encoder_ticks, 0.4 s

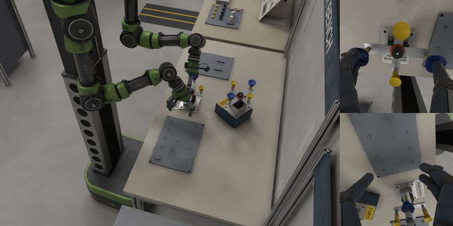R joints -38 -9 114 -27 -76 -136, 401 -34 177, 0 0 -100, -99 11 0, 85, tips 0 -52 145, 12 50 146, -12 50 147. L joints 5 -12 114 40 -99 97, 388 179 161, 1 1 -100, 8 -100 -1, 126, tips 0 78 145, 12 -74 147, -12 -74 147. Torso joints 841. Base. Camera 709 -1020 1374, -22 61 -76, 94 35 1
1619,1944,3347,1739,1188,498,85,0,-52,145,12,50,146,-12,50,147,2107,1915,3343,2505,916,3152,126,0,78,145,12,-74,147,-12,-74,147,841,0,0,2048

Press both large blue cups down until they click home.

1619,1945,3349,1739,1186,497,85,0,-52,146,12,50,147,-12,50,147,2101,1916,3361,2505,900,3174,120,0,66,149,12,-71,149,-12,-70,149,841,0,0,2048
